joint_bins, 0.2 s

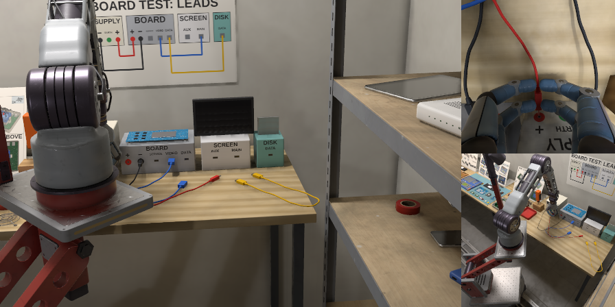R joints -53 54 101 0 25 -84, 559 446 840, 0 0 -100, -73 68 0, 4, tips 19 -10 130, 18 10 130, -18 11 131, -18 -11 131. Torso joints 518. Base. Camera -303 -957 1437, 68 66 -33, 69 -72 -3

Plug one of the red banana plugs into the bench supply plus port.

128 129 126 128 129 128 0 128 131 128 128 125 128 128 134 131 128 122 131 128 128 128 128
